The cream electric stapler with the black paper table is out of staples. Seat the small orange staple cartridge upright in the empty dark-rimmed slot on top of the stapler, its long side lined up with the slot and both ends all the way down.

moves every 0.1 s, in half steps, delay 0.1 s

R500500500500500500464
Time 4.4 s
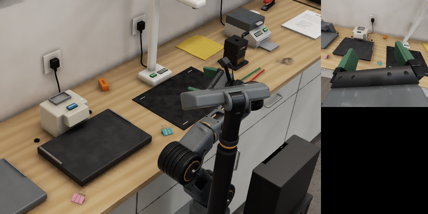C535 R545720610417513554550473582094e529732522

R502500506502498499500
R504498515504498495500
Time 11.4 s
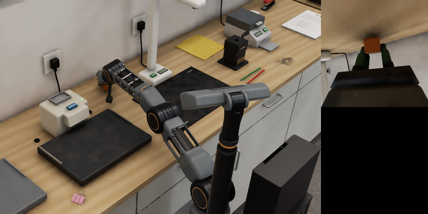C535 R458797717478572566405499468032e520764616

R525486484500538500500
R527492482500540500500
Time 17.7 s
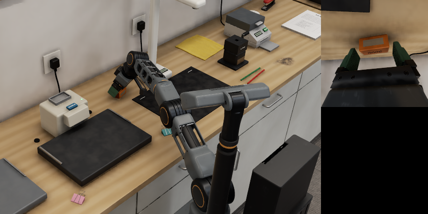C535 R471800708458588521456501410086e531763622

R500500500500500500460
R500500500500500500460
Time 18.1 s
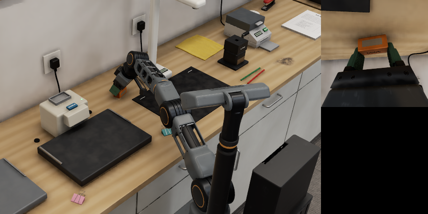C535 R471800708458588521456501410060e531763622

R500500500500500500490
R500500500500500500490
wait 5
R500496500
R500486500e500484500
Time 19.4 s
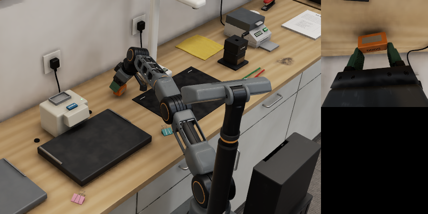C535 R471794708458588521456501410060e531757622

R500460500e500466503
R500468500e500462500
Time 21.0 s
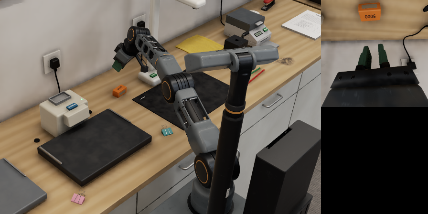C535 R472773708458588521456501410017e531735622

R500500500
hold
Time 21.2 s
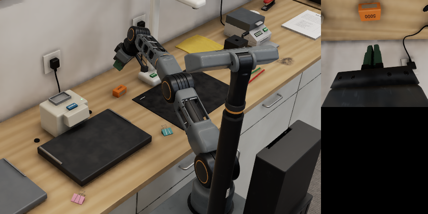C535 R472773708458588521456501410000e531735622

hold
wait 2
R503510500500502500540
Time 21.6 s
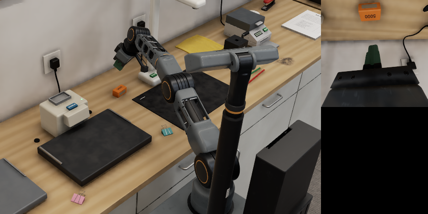C535 R472773708458588521456501410000e531735622

R506522498500504500540
R510540497500508500540
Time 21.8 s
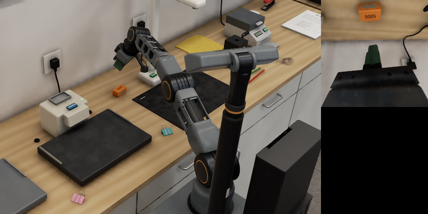C535 R472774708458588521455501410000e531733621

R513554498500512500540
R513564498500514500540
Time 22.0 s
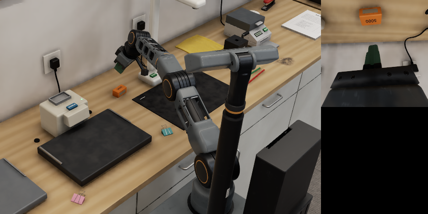C535 R473778708459588522453501411000e531732621

R512562499498514501540
R507546500500510500540
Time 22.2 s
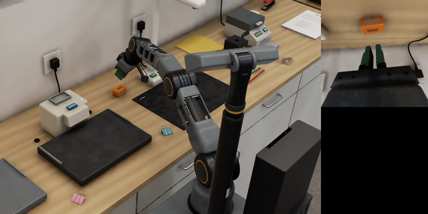C535 R474785707460588524449501414016e532730620

R503530500500506500540
R500512500500504500540
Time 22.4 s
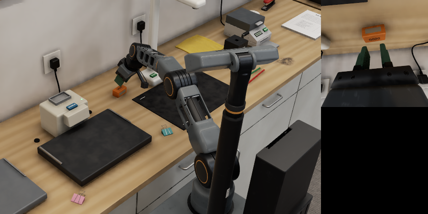C535 R475790707461588526445500416034e532730620

R500504500500502500540
R500500500500500500534
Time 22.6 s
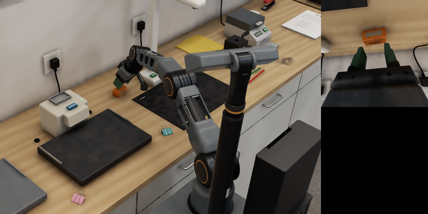C535 R475792707461588526444500417056e532730620

hold
hold
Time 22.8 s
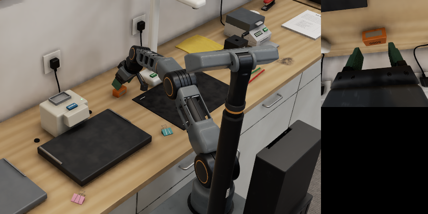C535 R475792707461588526444500417070e532730620

hold
R498504501
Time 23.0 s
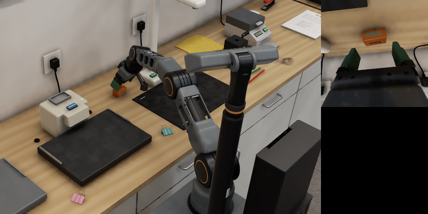C535 R475792707461588526444500417086e532730620

R495510504
R489520506
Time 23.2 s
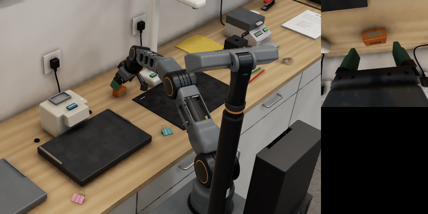C535 R475792707461588526444500417086e532730620

R488526507500498500500
R488528507
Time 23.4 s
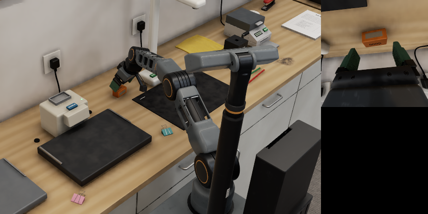C535 R474794708461588526444500417086e531732621

R490524507
R492516506
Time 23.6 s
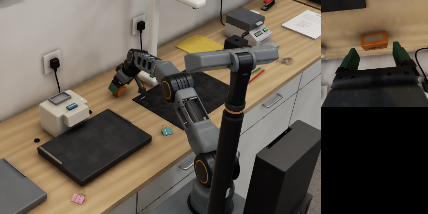C535 R473798709461588526445500417086e530735622

R495510504
hold
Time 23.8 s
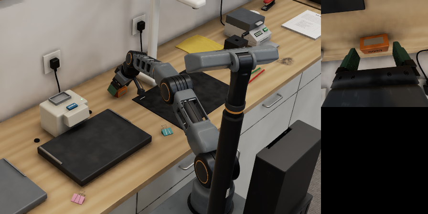C535 R472800710461588526445500417086e529738623

R500502500
hold
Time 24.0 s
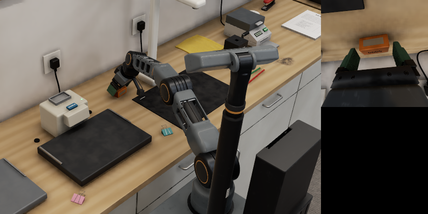C535 R472800710461588526445500417086e529738623

hold
R500500500500500500460
R500500500500500500460
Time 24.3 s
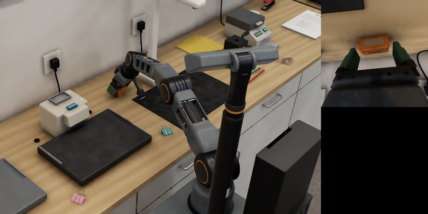C535 R472800710461588526445500417086e529738623

R500500500500500500460
R500500500500500500460
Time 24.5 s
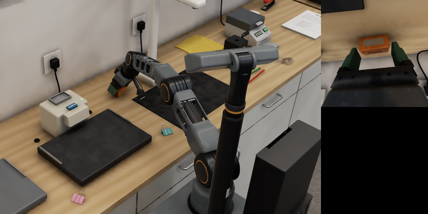C535 R472800710461588526445500417071e529738623

R500500500500500500460
R500500500500500500460
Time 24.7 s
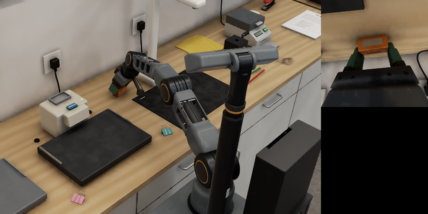C535 R472800710461588526445500417060e529738623

R500500500500500500490
R500500500500500500490
R500494500500500500490
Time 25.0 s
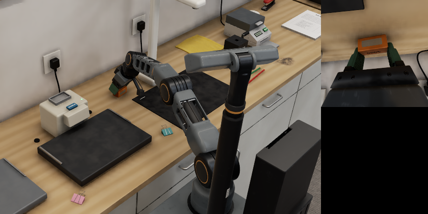C535 R472800710461588526445500417059e529738623

R499482498
R494460492
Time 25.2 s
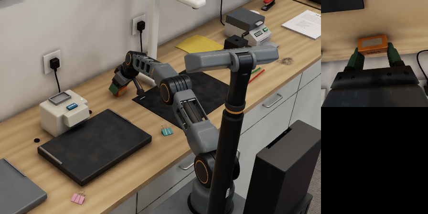C535 R472799710461588526445500417059e529738623

R488440484500502500500
R478424474500504500500
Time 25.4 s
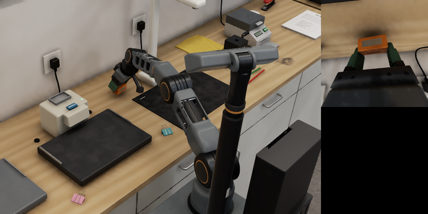C535 R471794709461588526444500417059e529736622

R467418462500504500500
R457418452500504500500
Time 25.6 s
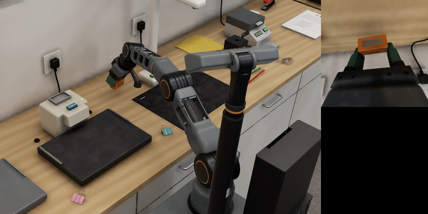C535 R467783704462588527443500418059e528729618

R448426444500506500500
R442436436500506500500
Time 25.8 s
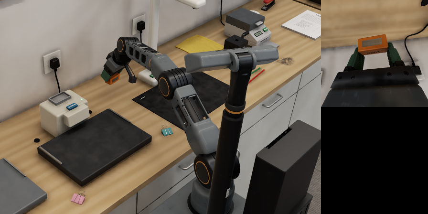C535 R463777700462588528441500419059e528727616

R437444432500504500500
R434452429498504501500
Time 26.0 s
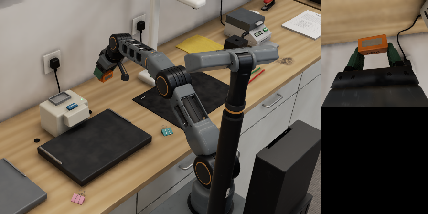C535 R456770693463588529440500420059e525723611

R432458426498506501500
R430464423500506500500
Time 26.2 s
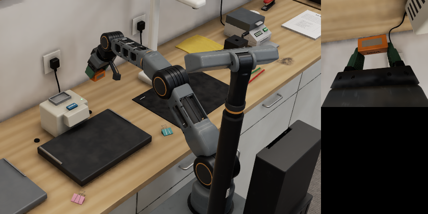C535 R449765685463588529438500421059e523720607

R430470423500506500500
R430476423500506500500
